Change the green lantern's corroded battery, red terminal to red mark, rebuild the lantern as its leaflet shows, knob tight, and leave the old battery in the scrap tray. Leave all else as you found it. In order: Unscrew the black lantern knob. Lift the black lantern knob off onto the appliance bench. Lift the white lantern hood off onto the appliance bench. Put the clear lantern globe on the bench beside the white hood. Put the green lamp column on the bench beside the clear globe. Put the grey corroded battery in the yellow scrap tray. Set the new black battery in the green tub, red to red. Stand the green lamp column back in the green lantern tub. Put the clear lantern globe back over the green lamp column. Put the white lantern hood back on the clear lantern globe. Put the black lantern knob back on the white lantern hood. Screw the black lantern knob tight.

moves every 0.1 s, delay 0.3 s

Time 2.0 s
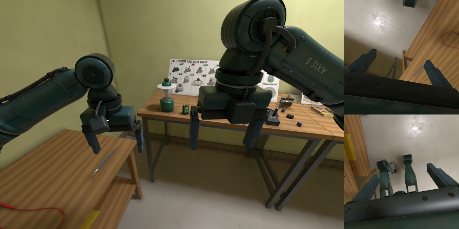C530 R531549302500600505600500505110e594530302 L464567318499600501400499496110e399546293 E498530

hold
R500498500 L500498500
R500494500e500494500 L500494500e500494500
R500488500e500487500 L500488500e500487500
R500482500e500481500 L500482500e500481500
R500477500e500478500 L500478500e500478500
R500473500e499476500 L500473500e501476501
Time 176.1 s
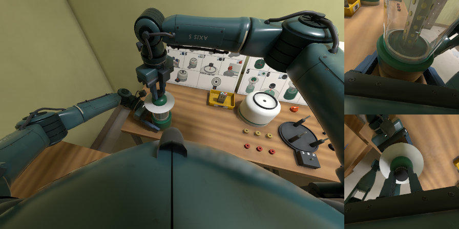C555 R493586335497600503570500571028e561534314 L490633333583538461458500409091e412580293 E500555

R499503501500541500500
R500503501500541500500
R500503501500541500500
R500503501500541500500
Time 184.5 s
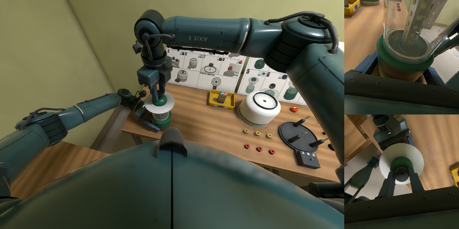C555 R492587335496600503556500583031e561534314 L490633333583539461457500410091e412580292 E500555

R500500500500500500495
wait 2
R500500500500510500500
R500500500500521500500
R500500500500533500500
R500500500500542500500
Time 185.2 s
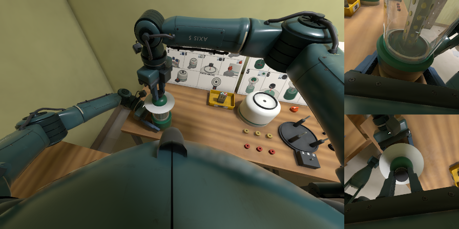C555 R492587335496600503556500583028e561534314 L490633333583539461457500410091e412580292 E500555

R500500500500546500500
R500500500500546500500
R500500500500547500500
R500500500500547500500e500497500
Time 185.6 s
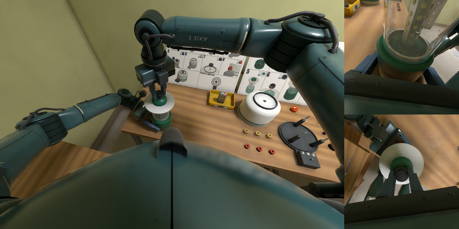C555 R493587333498600504587500550028e561534314 L490633333583539461457500410091e412580292 E500555

R500500500500547500500
R500500500500547500500
R500500500500547500500
R500500500500546500500
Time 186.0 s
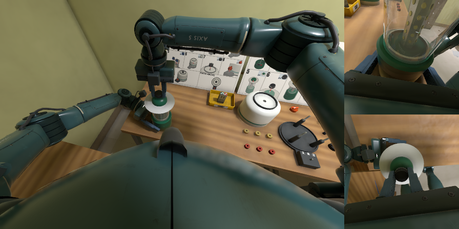C555 R493587330501600505598500482028e561534314 L490633333583539461457500410091e412580292 E500555

R500500500500546500500
R500500500500547500500
R500500500500547500500
R501500500500547500500
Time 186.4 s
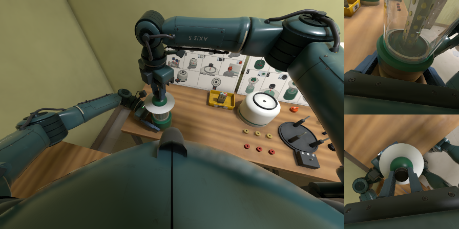C555 R490587328504600503564500423028e561533314 L490634333583539461457500410091e412581292 E500555

R501500500500547500500e499495500
R500499500500547500500
R500499500500547500500
R500499500500547500500
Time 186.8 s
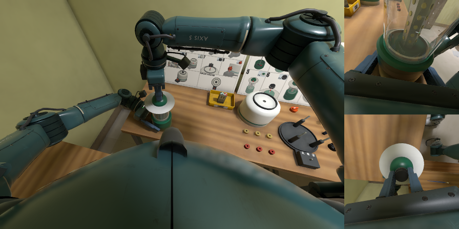C555 R487587328505600500500500400028e561533314 L490634333583539461457500410091e412581292 E500555

R500499500500546500500
R500499500500546500500
R500499500500547500500
R500499500500547500500
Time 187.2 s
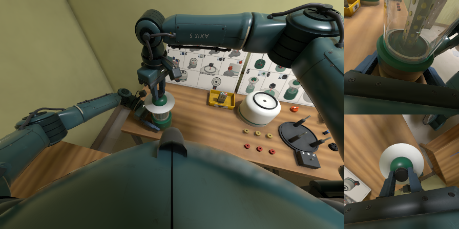C555 R484587330503600497435500424028e561531314 L490633333583539461457500410091e412580292 E500555

R500499499500547500500
R500499499500547500500
R500499500500546500500
R500498500499546500500
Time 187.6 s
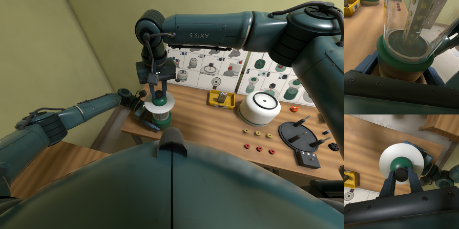C555 R484587333501600495401500483028e561530314 L490633333583539461457500410091e412580292 E500555

R500498500499547500500
R500498499500547500500
R500498499500547500500
R500498500500545500500
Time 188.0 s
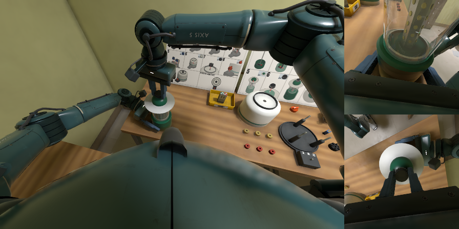C555 R485587336498600496414500550028e561529314 L490633333583539461457500410091e412580292 E500555

R500499500499537500500
R500499500499527500500
R500499499500514500500
hold
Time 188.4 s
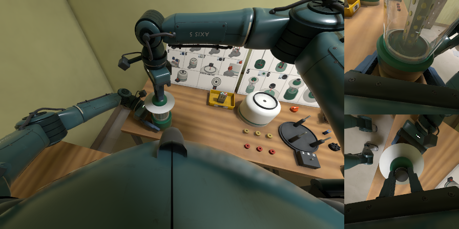C555 R488587337495600499465500594028e561528314 L490633333583539461457500410091e412580292 E500555

R501499500
hold
hold
hold
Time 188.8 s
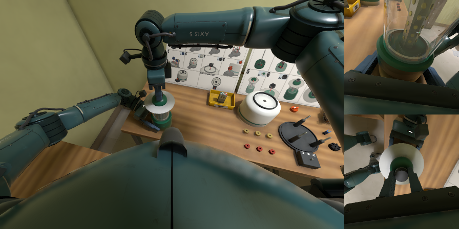C555 R490587337495600500490500599028e561528314 L490633333583539461457500410091e412580292 E500555

R500498499
hold
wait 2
R501498499499500500516
hold
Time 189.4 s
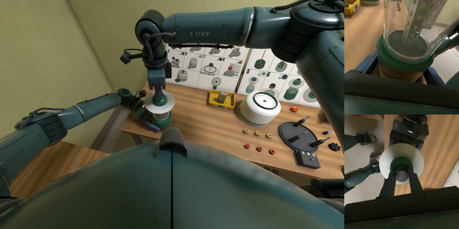C555 R490587337495600500490500599028e561528313 L490633333583539461457500410091e412580292 E500555

hold
R500501500
R500501500500498499500
R500501500500487500500
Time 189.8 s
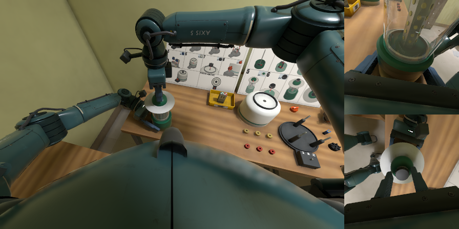C555 R490586337495600499490500599044e562528314 L490633333583539461458500409091e412580292 E500555

R500500501500474500500
R500500501500461500500
R499500500500452500500
R500500500500448500500
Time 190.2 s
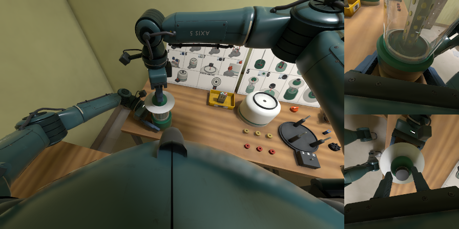C555 R489586337495600498476500597044e561528314 L490633333583539461458500409091e412580292 E500555

R501500501500447500500
R500501501500447500500
R500501500500447500500
R499500500500447500500
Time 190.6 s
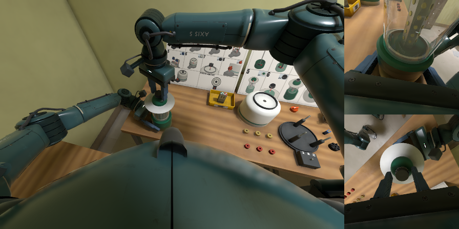C555 R486586336498600496419501558044e561529314 L490633333583539461458500409091e412580292 E500555

R500500500500447501500
R500501500500447501500
R500500500500447500500
R500500499500447500500
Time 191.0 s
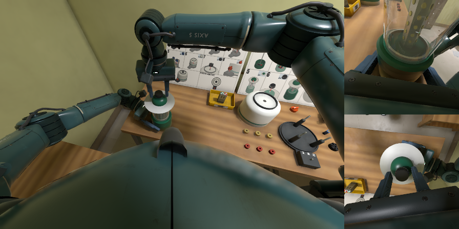C555 R484586334501600495400501493044e561531314 L490633333583539461458500409091e412580292 E500555

R500500499500447500500
R500500500500447500500
R500500500500447500500
R500500501500447500500
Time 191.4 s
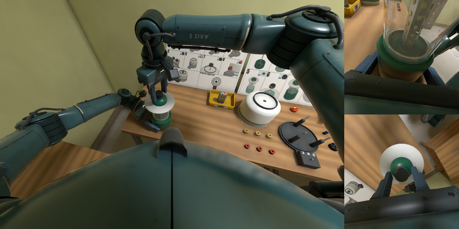C555 R485587329504600497443500418044e561532314 L490633333583539461458500409091e412580292 E500555

R500500501500447500500
R500500501500447500500
R500500500500447500500
R500500500500447500500
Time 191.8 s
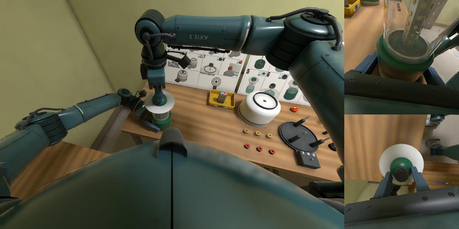C555 R488586328505600501519500402044e561533314 L490633333583539461458500409091e412580292 E500555

R500500500500447500500
R500500500500447500500
R501500500500447500500
R501500500499447500500
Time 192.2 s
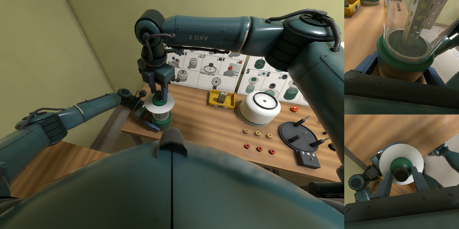C555 R491586329503600504583500445044e561533314 L490633333583539461458500409091e412580292 E500555

R500500500499447500500
R499500499500447500500
R499500499500449500500
R499500500500458500500
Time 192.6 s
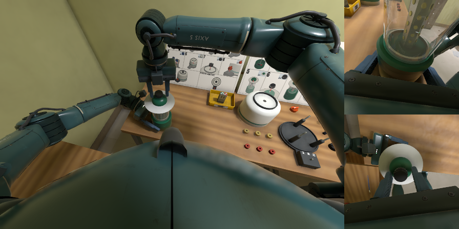C555 R494586332499600504598500520044e562534314 L490633333583539461458500409091e412580292 E500555

R500500500500470500500
R500500500500484500500
hold
hold
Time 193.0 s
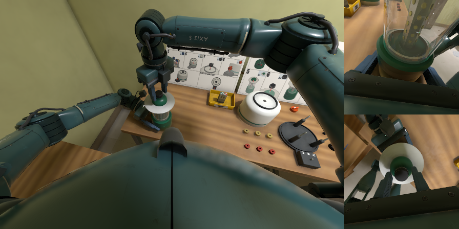C555 R493586335496600503563500577044e561534314 L490633333583539461458500409091e412580292 E500555

R500500500500500500495
hold
R500500500500500500495
hold
